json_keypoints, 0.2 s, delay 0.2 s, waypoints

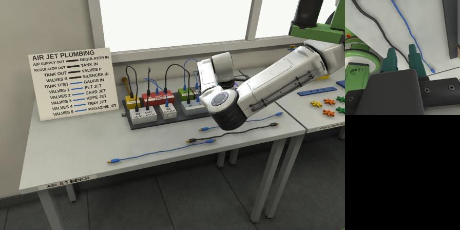R 643 -173 103, -24 -16 -96, 48 -88 2, 24. Base. Camera 419 825 755, 37 -73 -57, -88 -47 2
{"arm": {"points": [672.4, -153.7, 217.7, 633.1, -153.4, 102.2, 653.9, -191.8, 103.3]}, "base": [0.0, 0.0, 0.000]}

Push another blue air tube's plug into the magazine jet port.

{"arm": {"points": [729.7, -33.3, 180.9, 658.6, -61.3, 85.2, 689.2, -99.1, 85.9]}, "base": [0.3, 0.0, 0.000]}
